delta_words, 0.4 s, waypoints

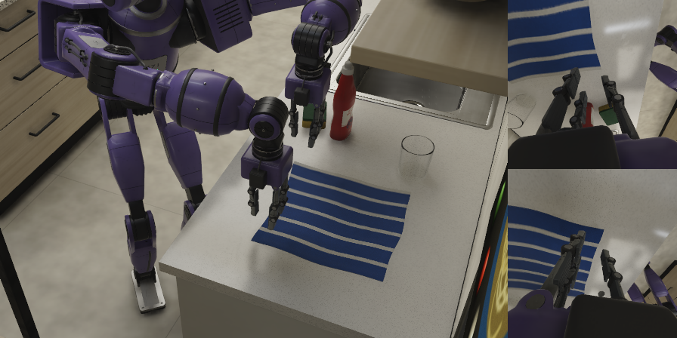R 31 992 1021, -1 100 0, -93 0 38, 38. L 128 946 1251, 0 100 1, -94 0 34, 38. Camera 1068, 0 65 76, 100 0 0

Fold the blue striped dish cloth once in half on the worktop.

R down 1 tipaway 0 L left 9 down 45 near 14 tipnear 1 cw 2
